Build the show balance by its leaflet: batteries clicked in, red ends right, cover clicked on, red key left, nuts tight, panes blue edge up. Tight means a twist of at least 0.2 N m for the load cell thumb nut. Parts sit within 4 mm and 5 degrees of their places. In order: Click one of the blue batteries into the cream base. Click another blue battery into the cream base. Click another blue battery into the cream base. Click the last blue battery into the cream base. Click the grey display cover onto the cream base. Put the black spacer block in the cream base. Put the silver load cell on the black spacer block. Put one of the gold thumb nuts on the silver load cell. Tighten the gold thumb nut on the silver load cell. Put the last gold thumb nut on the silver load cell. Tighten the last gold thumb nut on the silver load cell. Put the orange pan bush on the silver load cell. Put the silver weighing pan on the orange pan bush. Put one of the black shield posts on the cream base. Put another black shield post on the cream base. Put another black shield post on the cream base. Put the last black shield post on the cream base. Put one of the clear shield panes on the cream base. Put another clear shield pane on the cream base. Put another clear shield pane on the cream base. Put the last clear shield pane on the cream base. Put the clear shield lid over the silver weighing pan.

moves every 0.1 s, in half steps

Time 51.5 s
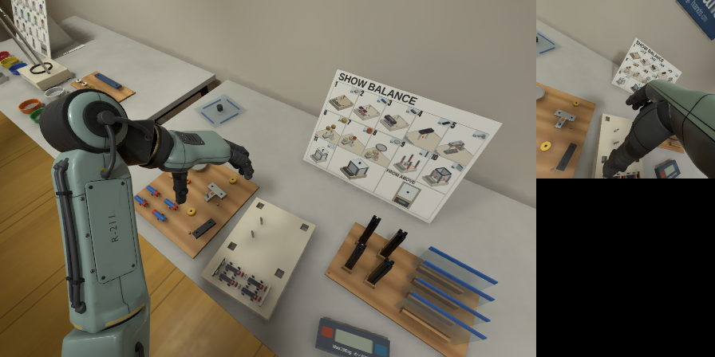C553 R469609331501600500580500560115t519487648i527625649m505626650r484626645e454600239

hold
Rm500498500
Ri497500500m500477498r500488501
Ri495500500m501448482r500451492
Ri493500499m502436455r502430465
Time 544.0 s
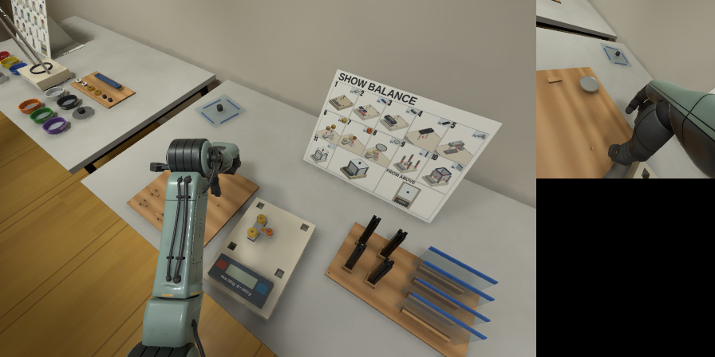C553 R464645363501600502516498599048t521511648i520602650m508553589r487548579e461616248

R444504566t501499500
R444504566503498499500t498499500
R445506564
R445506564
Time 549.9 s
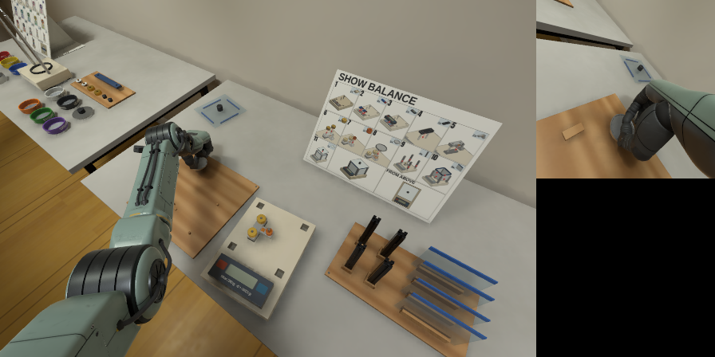C553 R439662391501600503514497599000t522547629i525563631m508553589r487548579e449593275

Ri501496497m500500496r500500496
Rt501504498
R501498498m500500496r500500496
R500496500m500500496r500500497
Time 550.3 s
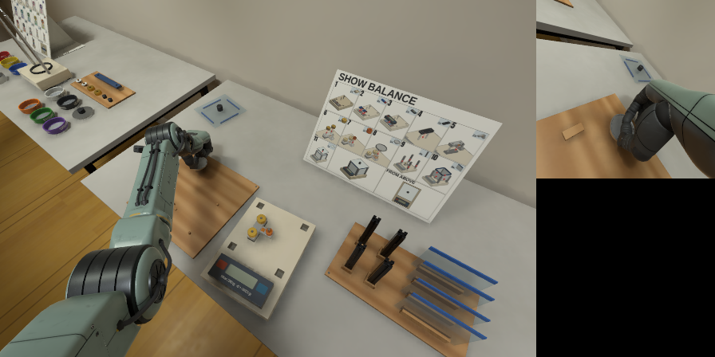C553 R440662391501600503514497599000t522547629i525562630m508553585r487548575e449593275

R500492500m500500496r500500497
R500488500m500500496r500501497
R500486500m500500496r500501497
R500482500r500501498
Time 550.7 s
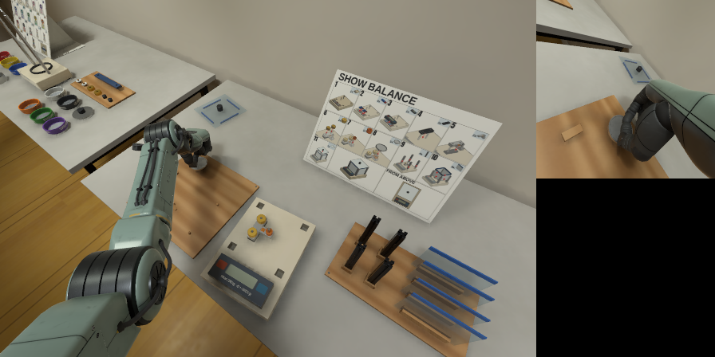C553 R439659392501600503514497599000t522547629i525562630m508553579r487549571e449593275

R501482498r500501498
R500482500r500502499
R500484500
R500486500
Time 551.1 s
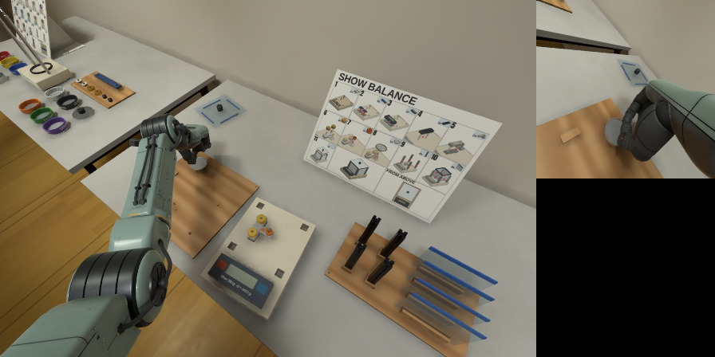C553 R440656391501600503514497599000t522547629i525562630m508553578r487551569e449594274

R500490500
hold
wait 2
Rt501502500i500499502
Rt501493509i497512513m500500501r500499500
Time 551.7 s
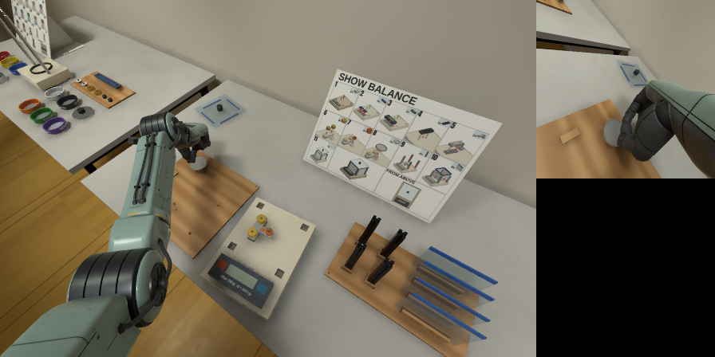C553 R440654391501600503514497599000t522547629i525562631m508553578r487551569e449594274

Rt496472520i494537521m500500505r500498503
Rt498451519i495554515m500500507r500498507
Rt496451509i498547504m499500507r500497508
Rt501472500m499500507r500499507
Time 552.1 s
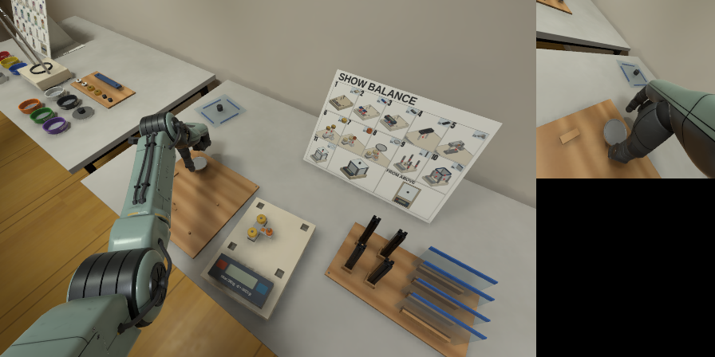C553 R440654391501600503514497599063t520502651i519615651m508553585r487549576e449594274

Rt500485497i500510498
Rm500500503
hold
Rt500506501i500498501
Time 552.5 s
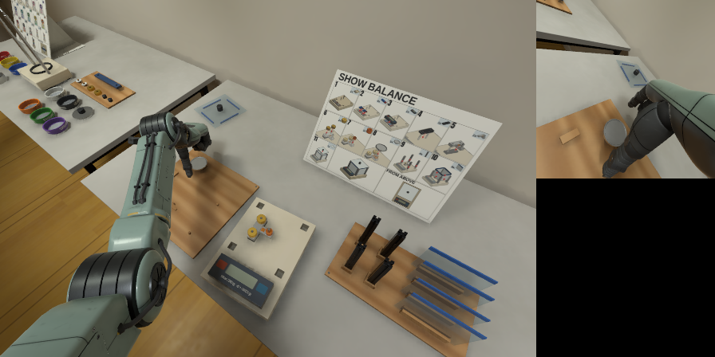C553 R440654391501600503514497599082t520487648i520623649m508553590r487548579e449594274

R500502500t500511501i500496501
R500506500t500512501i500493501
R500508500t500510500i500491501
R500508500t500510500i500490500
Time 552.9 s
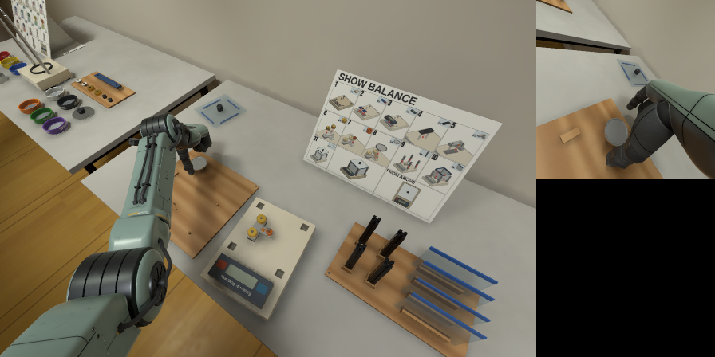C553 R439656391501600502514497599062t520502649i520614650m508553590r487548579e449594274

R498510499t500510500i500490500
R498512499t500505500i500490500
R501514498t500504500i500496500
R500512500i500496500
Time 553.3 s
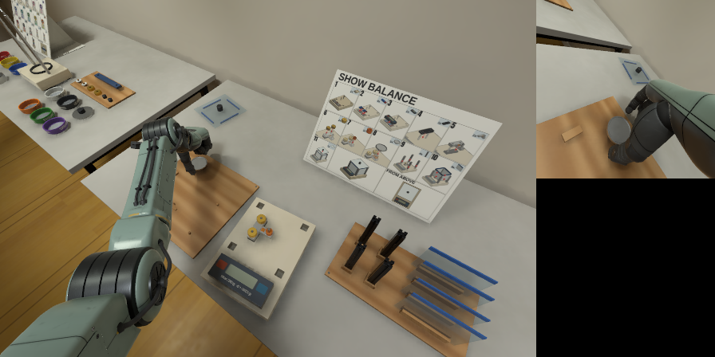C553 R439659391501600502514497599050t520509649i520604650m508553590r487548579e449594274

R500512500i500499500
R500512500t500499500i500501500
R501512498i500501500
R500508500t500503500i500497500m500500499r500500499
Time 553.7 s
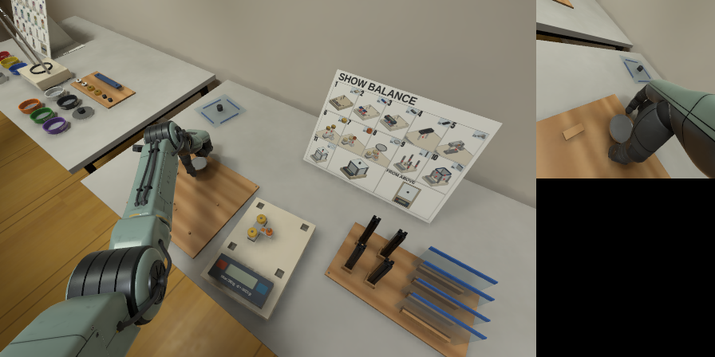C553 R439661391501600503514497599050t520509649i520604650m508553590r487548579e449593275

R500506500t499507500i500493500m500500496r500500496
R500504500t499500500i499501500m500499500r500500501
Rt500498500i500501500m500500501r500500502
Rt500497500
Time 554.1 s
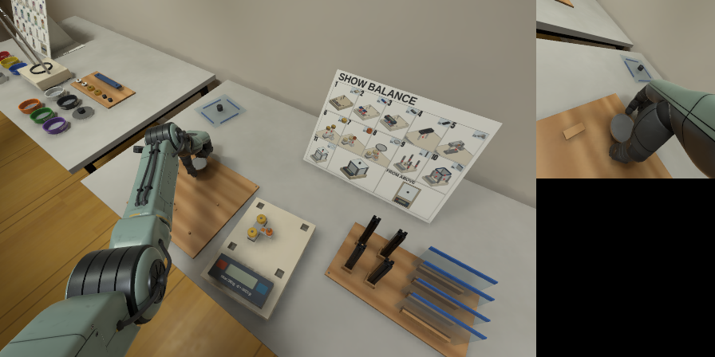C553 R439662391501600503514497599046t519512649i519602650m508552589r487548579e449593275

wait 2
Rt500502500i500499500
Rt500505500i500496500
hold
Rt500504500i500496500
Rt500504500i500496500
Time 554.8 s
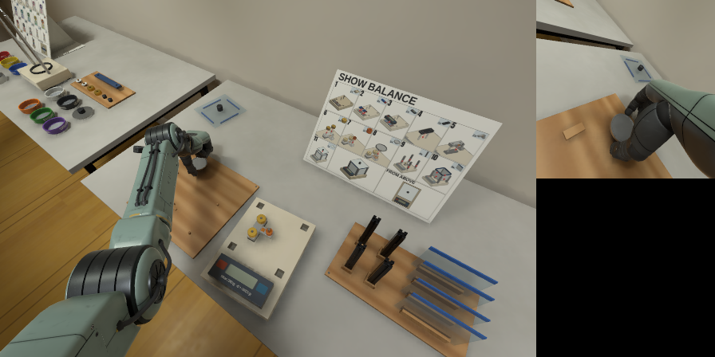C553 R439662391501600503514497599041t520515649i520598650m508553589r487548580e449593275

Rt500504500i500496500
Rt500504500i500495500
Rt500504500i500495500
Rt500500499i500499500
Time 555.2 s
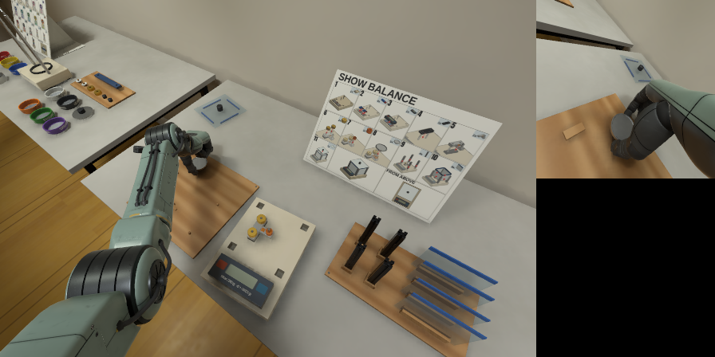C553 R439662391501600503514497599035t520519649i520593650m508553589r487548580e449593275

Rt500504499i500495499m500500499r500500499
Rt500506499i500493499m500500496r500500496
hold
Rt501507499m500500496r500500496
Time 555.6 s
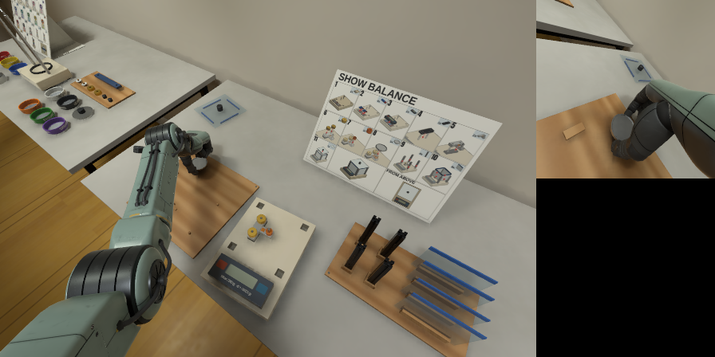C553 R439662391501600503514497599034t519519648i519592650m508553586r487548576e449593275

Ri501494499m500500496r500500497
Rt500507500r500500497
Rm500500496r500500497
Rm500500496r500501497
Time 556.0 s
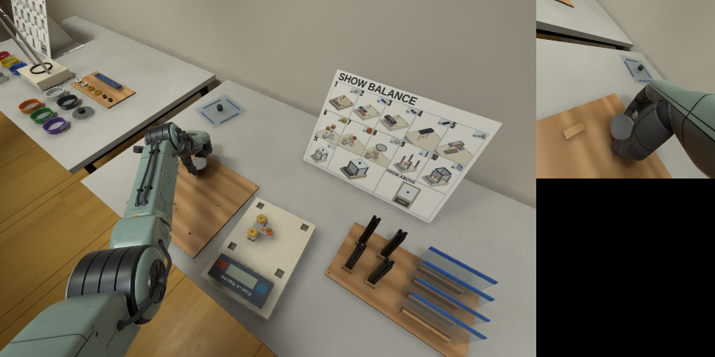C553 R439662391501600503514497599034t519519649i520592650m508553581r487549572e449593275

hold
hold
R500496500m500501499r500501498
R500492500
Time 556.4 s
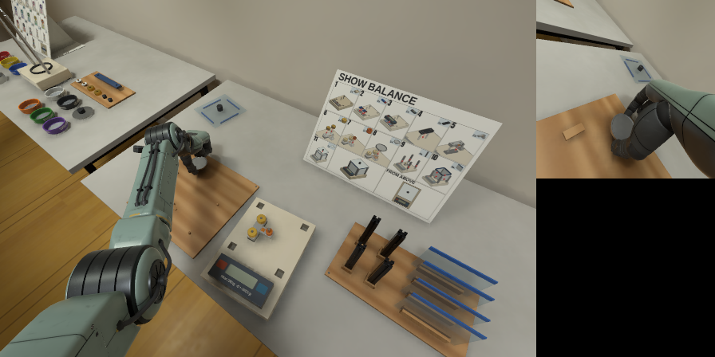C553 R439661391501600503514497599034t519519649i520592650m508553578r487550570e449593275

R500490500
R500488500
R500484500
R500480500
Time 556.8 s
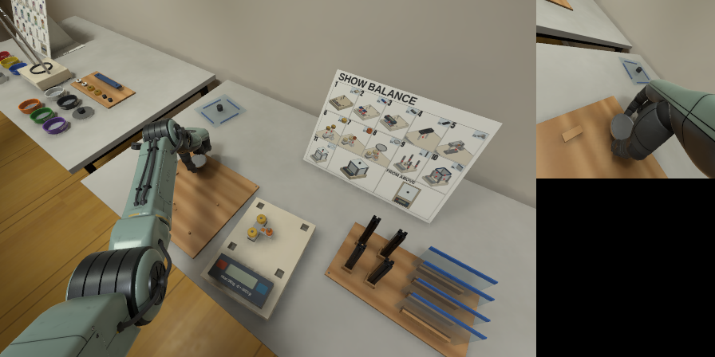C553 R439658391501600503514497599035t519519649i520592650m508554578r487550569e449594275

R500480500
R500482500
R501486498
R500488500
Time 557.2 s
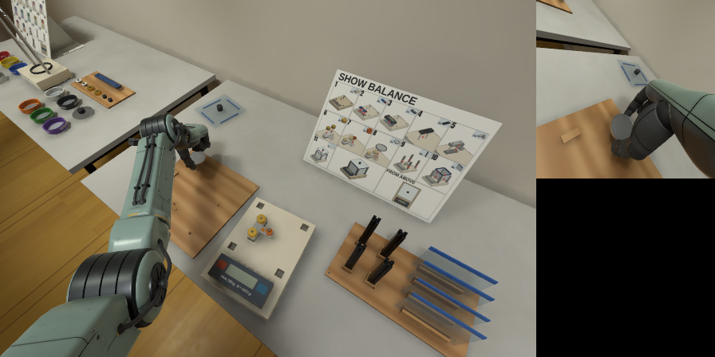C553 R439655391501600503514497599035t519519649i520592650m508554578r487550569e449594274

R500492500
hold
hold
R505492496
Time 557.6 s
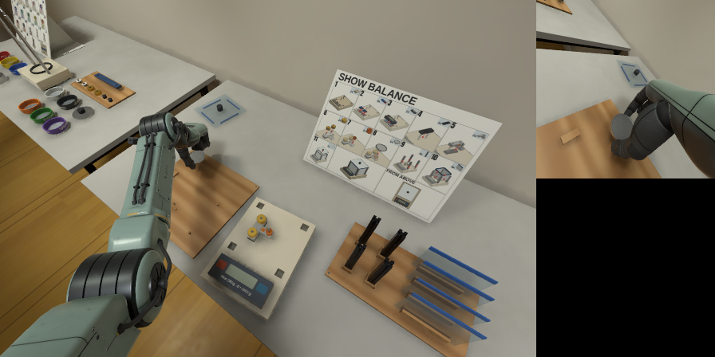C553 R439654391501600503514497599035t519519649i520592650m508554578r487550569e449594274

R508484491
R511474486
R516468482
R521458478
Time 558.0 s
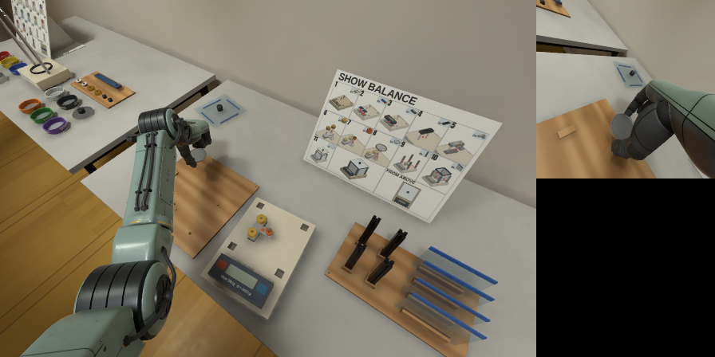C553 R442648388501600503514497599035t519519649i520592650m508554578r487550569e451597271

R526454471
R529460466
R534474462
R540488457
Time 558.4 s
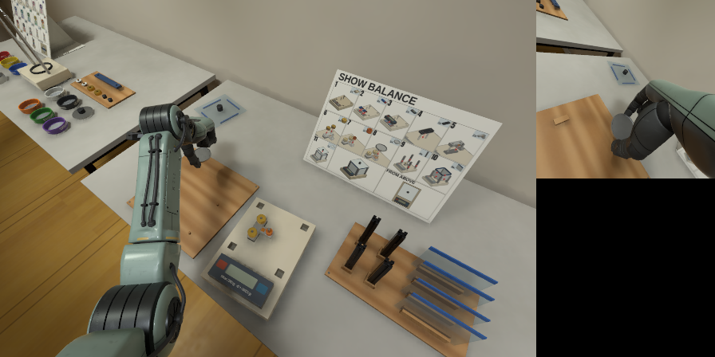C553 R449640380501600503514496599035t519519649i520592650m508554578r487550569e454603265

R542496453
R541500450
R540500452
R540502452
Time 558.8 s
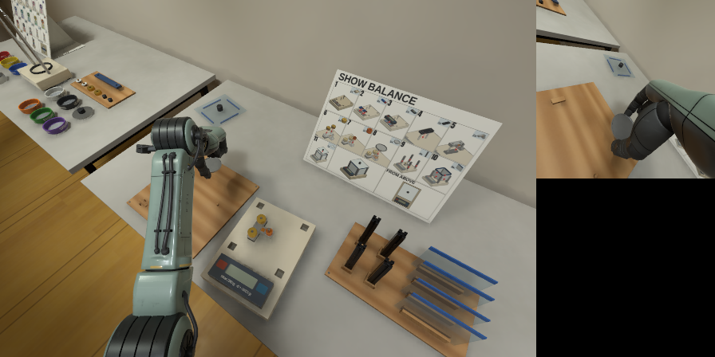C553 R458640369501600503514497599035t519519649i520592650m508554578r487550569e458610257

R540502452
R543502451
R545500453
R543500451
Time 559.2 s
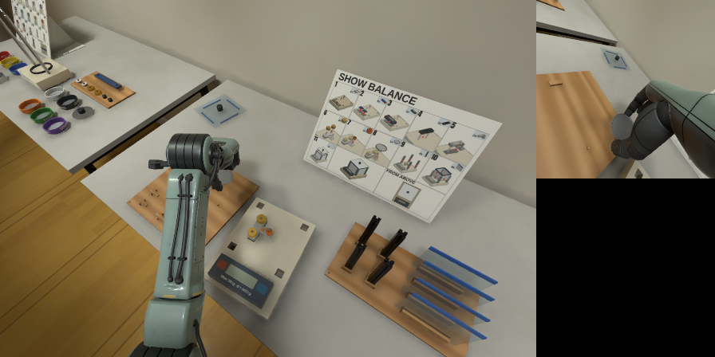C553 R468640359501600503514497599034t519519649i520592650m508554578r487550569e462616248

R542500453
R542502453
R542500453
R542500453
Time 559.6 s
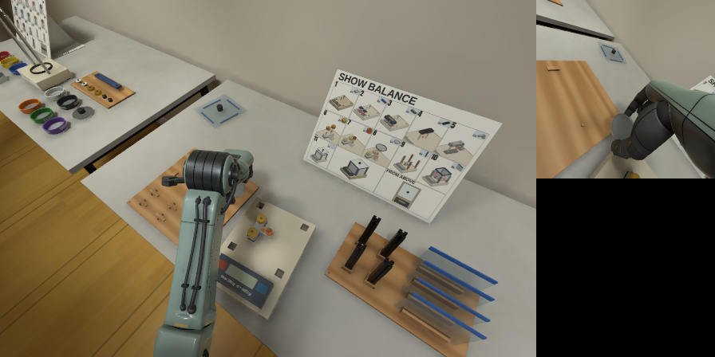C553 R477640348501600503514497599034t519519649i520592650m508554578r487550569e465620240

R541500450
R543500451
R541500450
R543500451
